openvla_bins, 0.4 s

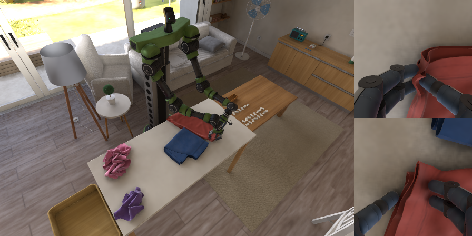R 325 178 1660, -17 62 76, -94 -34 6, 38, tips 0 -28 145, 12 28 147, -12 28 147. L 401 86 1719, -5 66 75, -76 46 -46, 0, tips 0 16 143, 12 -2 146, -12 0 146. Base. Camera 2140, 5 -66 -75

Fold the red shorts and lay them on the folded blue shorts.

126 128 129 128 128 128 53 128 133 128 128 124 128 128 123 128 128 128 128 128 128 128 0 128 128 128 128 128 128 128 128 128 128 128 128
